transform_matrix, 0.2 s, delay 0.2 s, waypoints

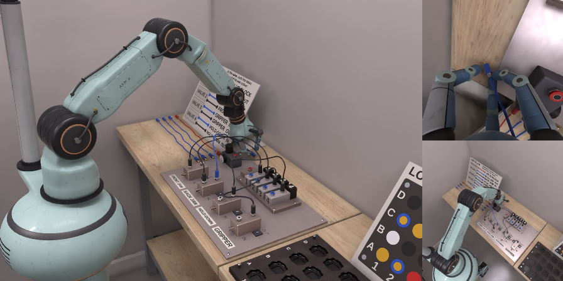R 650 36 27, 34 -1 -94, -88 34 -32, 16, tips 0 -32 147, 7 4 146, -7 4 146. Camera -279 -1015 755, 53 73 -44, 81 -59 -2
matrix: -0.327 -0.883 0.337 0.650 -0.939 0.342 -0.015 0.036 -0.102 -0.321 -0.941 0.027; gripper: 0.016; thumb: 0.000 -0.032 0.147; index: 0.007 0.004 0.146; middle: -0.007 0.004 0.146

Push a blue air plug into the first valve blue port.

matrix: -0.326 -0.853 0.408 0.655 -0.941 0.334 -0.052 0.036 -0.092 -0.401 -0.912 0.030; gripper: 0.015; index: 0.006 0.004 0.146; middle: -0.006 0.004 0.146
